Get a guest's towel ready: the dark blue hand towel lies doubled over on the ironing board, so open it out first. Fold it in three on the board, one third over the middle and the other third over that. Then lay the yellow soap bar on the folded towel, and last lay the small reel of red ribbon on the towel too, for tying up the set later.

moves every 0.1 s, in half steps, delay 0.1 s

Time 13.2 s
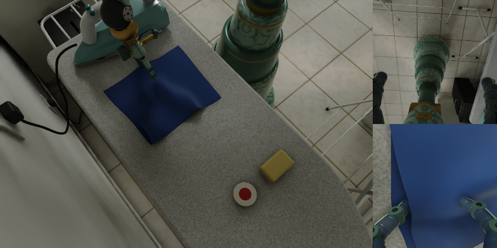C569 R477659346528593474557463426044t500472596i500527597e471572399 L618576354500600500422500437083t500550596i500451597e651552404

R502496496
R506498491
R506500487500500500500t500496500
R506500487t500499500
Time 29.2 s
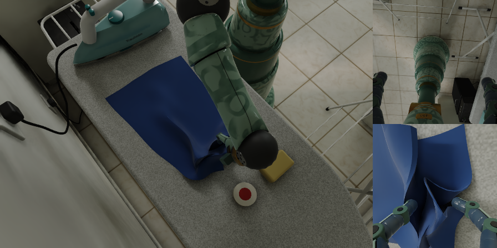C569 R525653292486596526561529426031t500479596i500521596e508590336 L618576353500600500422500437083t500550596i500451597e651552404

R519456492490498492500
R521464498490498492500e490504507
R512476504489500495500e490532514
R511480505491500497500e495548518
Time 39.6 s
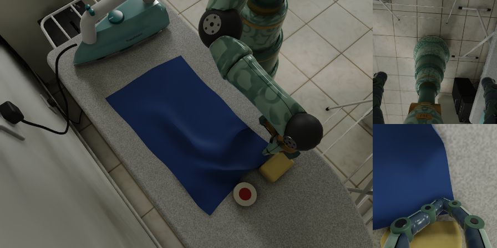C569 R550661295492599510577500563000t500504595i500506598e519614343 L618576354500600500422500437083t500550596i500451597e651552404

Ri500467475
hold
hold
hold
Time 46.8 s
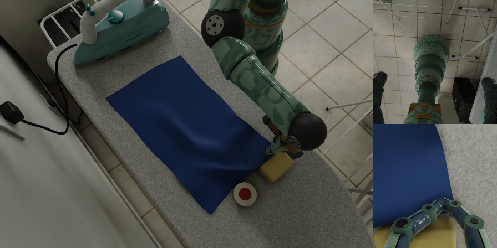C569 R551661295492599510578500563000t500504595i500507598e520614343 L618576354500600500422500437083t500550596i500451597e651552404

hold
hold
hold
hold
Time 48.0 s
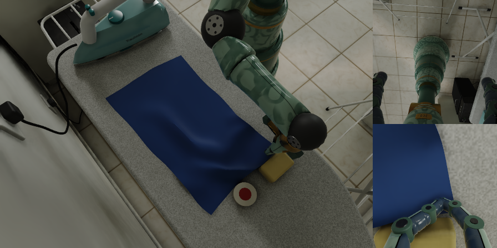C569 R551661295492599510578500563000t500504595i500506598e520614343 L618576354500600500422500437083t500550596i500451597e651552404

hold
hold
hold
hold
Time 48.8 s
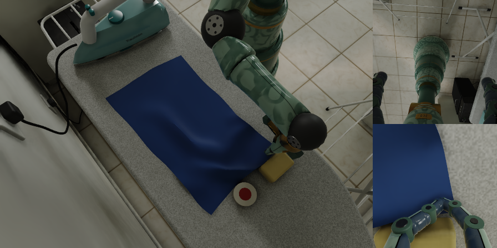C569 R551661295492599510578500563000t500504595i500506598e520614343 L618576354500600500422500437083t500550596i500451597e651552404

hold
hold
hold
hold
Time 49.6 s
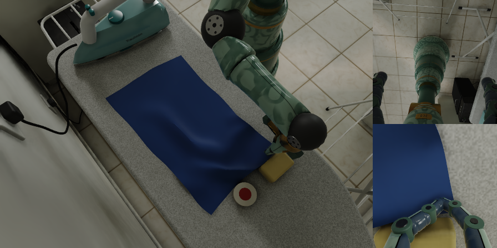C569 R551661295492599510578500563000t500504595i500506598e520614343 L618576354500600500422500437083t500550596i500451597e651552404

hold
hold
hold
hold
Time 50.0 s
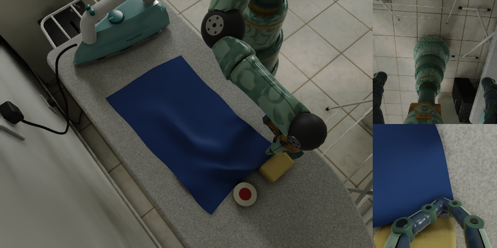C569 R551661295492599510578500563000t500504595i500506598e520614343 L618576354500600500422500437083t500550596i500451597e651552404

hold
hold
R497478507t500516489i500468476
R492452513t500501500i500482491
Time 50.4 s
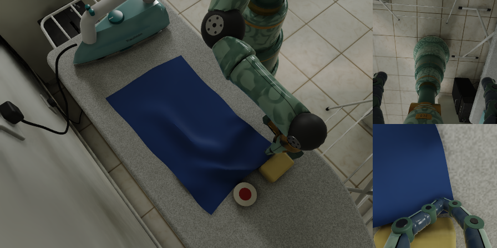C569 R551659295492599510578500563000t500504595i500507599e519613343 L618576353500600500422500437083t500550596i500451597e651552404

R481442522t500468507i500517503
R472446530497500499500t500450503i500540499e449476507
R482466524t500455499i500543498e464478504
R495486511t500472494i500531495
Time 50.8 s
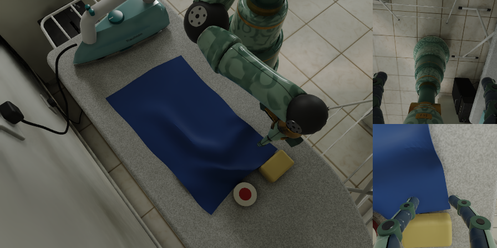C569 R547649299492599509578500563063t500462600i500536601e509609344 L618575354500600500422500437083t500550596i500451597e651552404

hold
hold
hold
Rt500499500
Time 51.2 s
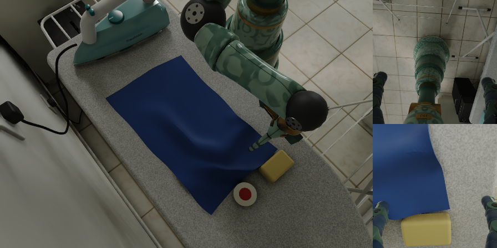C569 R547649299492599509578500563083t500451596i500549597e509609344 L618576353500600500422500437083t500550596i500451597e651552404

R499498503
R497494499497496502500
R497492495492490503500e492480491
R493490493489486505500e482466488
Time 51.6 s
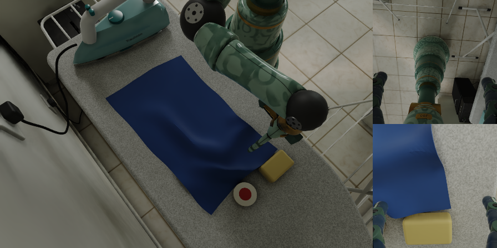C569 R546648298491599506575503566083t500450596i500549597e508607344 L618576354500600500422500437083t500550596i500451597e651552404

R487488494486482507500e478458488
R479488497484480508500e473452491
R468492499487480509500e469446496
R453498509490482511500e465440501
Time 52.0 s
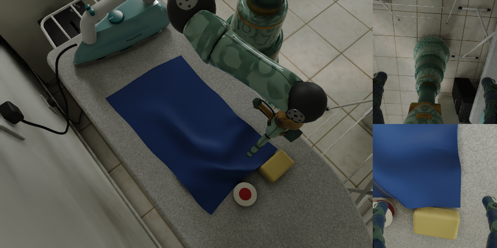C569 R542647296485599494565515575083t500450596i500549597e502596342 L618576354500600500422500437083t500550596i500451597e651552404

R438502519495484511500e461430506
R420506531498488508500e456426517
R404510544503494508500e451428527
R394510560508502504500e456430536
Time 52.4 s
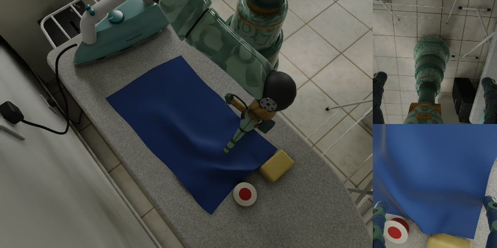C569 R524648302479597490556520580083t500450596i500549597e492579346 L618576354500600500422500437083t500550596i500451597e651552404

R389510575510510501500e454434547
R391510588511516498500e456438557
R399508597511522495500e461448561
R409506602509526492500e468452561
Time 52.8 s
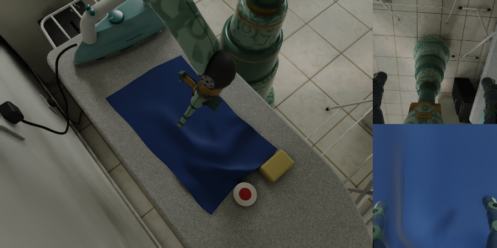C569 R500651320480598500566513574083t500450596i500549597e482565358 L618575354500600500422500437083t500550596i500451597e651552404

R427504603508528490500e472462564
R444502597505528489500e477472560
R461502583503524491500e484480551
R475502567503520491500e489486538
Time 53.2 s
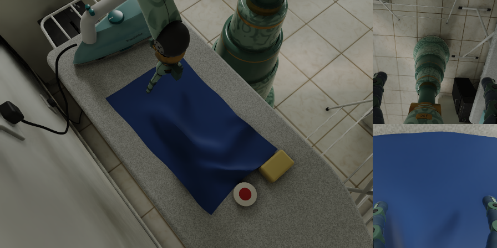C569 R487652340488599507580505560083t500450596i500549597e477558371 L618576354500600500422500437083t500550596i500451597e651552404

R483502547503516493500e493490526
R490500528501510497500e497496514
hold
R501498504
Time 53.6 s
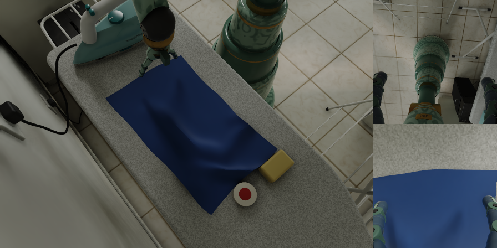C569 R485652346492599509585502553083t500450596i500549597e476557375 L618576354500600500422500437083t500550596i500451597e651552404

hold
hold
R499516503
R499532506
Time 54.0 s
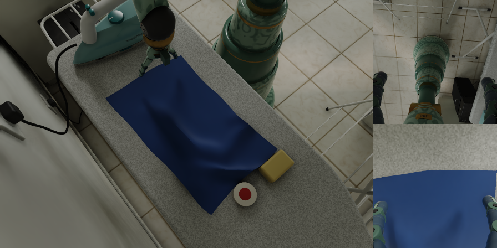C569 R485654347492599509585502553083t500450596i500549597e476557374 L618576354500600500422500437083t500550596i500451597e651552404

R499536506
R498532504
R499522503
R501512502
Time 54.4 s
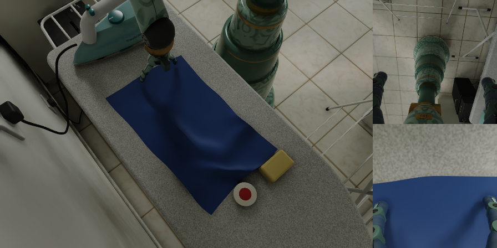C569 R484661347492599509585502553083t500450596i500549597e477562370 L618576353500600500422500437083t500550596i500451597e651552404

R502506503
R501504504
R495502511500498500500
R490500518502494499500
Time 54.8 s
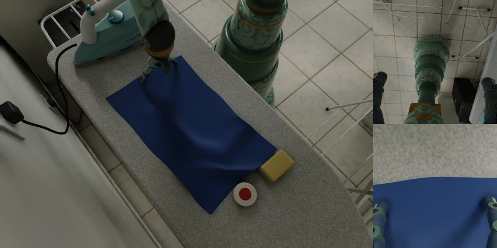C569 R484662347493599509584501554083t500450596i500550596e477562369 L618576354500600500422500437083t500550596i500451597e651552404

R488500525500492500500
R485500529500490500500i500499501
R485500529502490499500
R485500529502490499500i500498501
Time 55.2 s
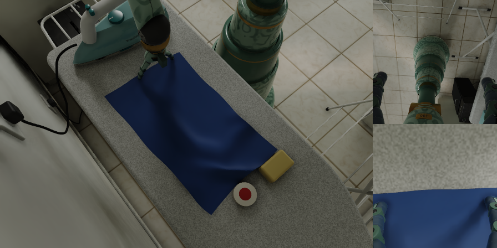C569 R481662352493599510580500559083t500449596i500551596e476560371 L618576354500600500422500437083t500550596i500451597e651552404

R485500529500490500500t500502501i500497501
R485500529500490500500
R488500525502490499500e496498512
R490500521502492499500t500503501i500497501e497500509
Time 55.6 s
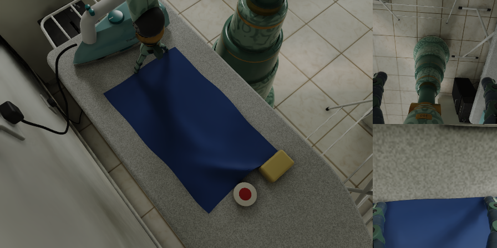C569 R479662357493599510576499565083t500449596i500550596e476559373 L618576354500600500422500437083t500550596i500451597e651552404

R493500514500496500500
Ri500498501
hold
Rt500504501
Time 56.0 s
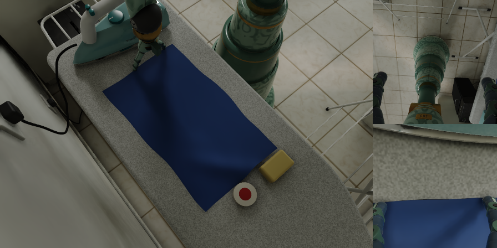C569 R478662358493599509574499567083t500449596i500549597e476559374 L618576354500600500422500437083t500550596i500451597e651552404

R499498503t500506501i500493500
R497486499t500514501i500488500
R496476491i500488500
R495478477t500516502i500477502
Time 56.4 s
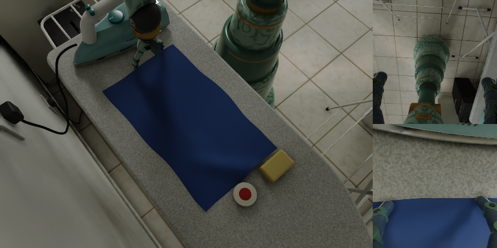C569 R477659357493599509575499567067t500461597i500539597e476557375 L618576354500600500422500437083t500550596i500451597e651552404

R491486468500502500500t500531496i500456490
R489496464t500497499i500501499
R488502467500502500500t500490498
R489512476498502501500t500487500i500520501
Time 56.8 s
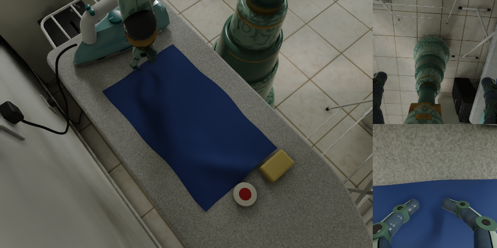C569 R475658349493599510575499566043t500469597i500523597e476558373 L618576353500600500422500437083t500550596i500451597e651552404

R492520488t500494499i500513499
R496518498
R499512503
R501506504i500502500
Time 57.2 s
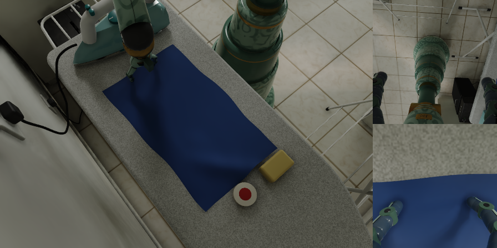C569 R474662347492599509576500565060t500464596i500535596e477561370 L618576354500600500422500437083t500550596i500451597e651552404

R501506504
R496506508i500503501
R491506515
R485506522i500503501
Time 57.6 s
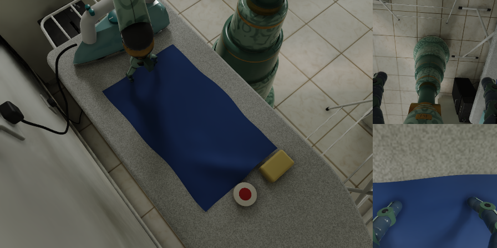C569 R473662348493599509576500565061t500463596i500535596e476561370 L618576353500600500422500437083t500550596i500451597e651552404

R485506524
R485506524501500502500i500502501
R485506522t500499501i500502501
R489506517
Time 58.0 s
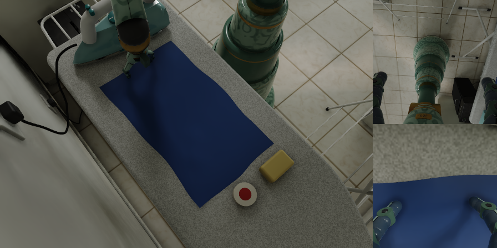C569 R471662351493599509576499565062t500464596i500537596e476561371 L618576354500600500422500437083t500550596i500451597e651551404

hold
hold
hold
Rt500512500i500488500
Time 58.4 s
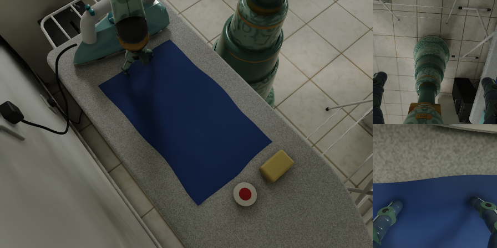C569 R471662351493599509576500565062t500464597i500536597e476560372 L618576354500600500422500437083t500550596i500451597e651552404

Ri500486500
Ri500487500
hold
hold
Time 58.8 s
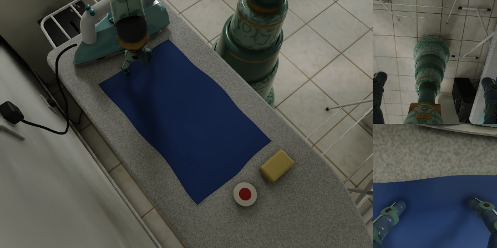C569 R470662352492599509576500565055t500468596i500534596e476560372 L618576354500600500422500437083t500550596i500451597e651552404

R499506506
hold
hold
hold
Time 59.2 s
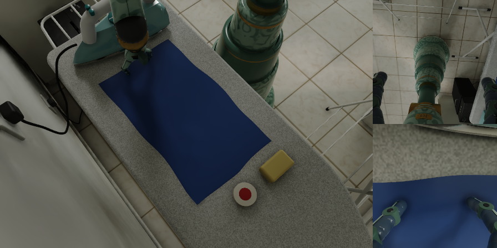C569 R470662352492599509576500565054t500468596i500533596e476560372 L618576354500600500422500437083t500550596i500451597e651552404

Rt500512500i500487501
Rt500516500i500481501
hold
hold
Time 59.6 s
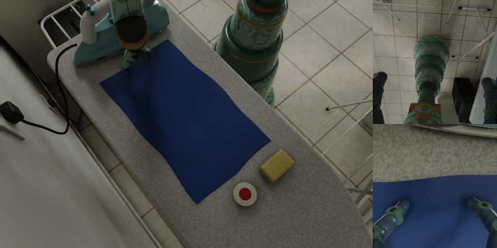C569 R470661352492599509576500565046t500474597i500531597e476560372 L618576354500600500422500437083t500550596i500451597e651552404

hold
hold
Ri500484499
hold
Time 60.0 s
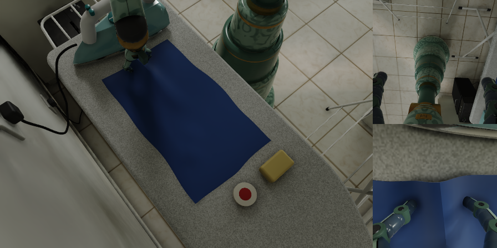C569 R470661352493599510576499565041t500478597i500530598e476560372 L618576354500600500422500437083t500550596i500451597e651552404

hold
R498484501t500493499i500497499
R498462501500502500500t500491499e496476531
R499460506499518498500t500491499
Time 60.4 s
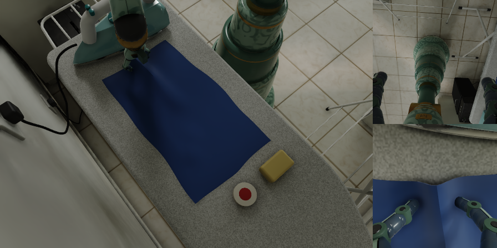C569 R470658352493599510576499565039t500474597i500524597e476558375 L617576353500600500422500437083t500550596i500451597e651552404

R501472509497534495500t500497500i500503500
R500484507497548492500i500502500
R498492504497554492500t500501500
R498498504497556492500
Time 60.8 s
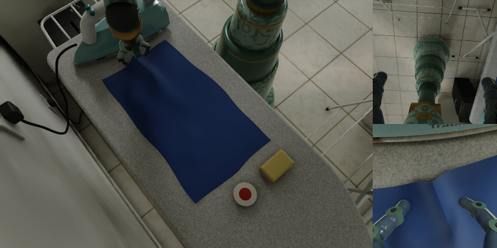C569 R470654353501600509593496537045t500471596i500527597e475556380 L618576354500600500422500437083t500550596i500451597e651552404

R499498506496558491500
R500498507496558491500e493510522
R498498508496556491500
R497498507497556492500
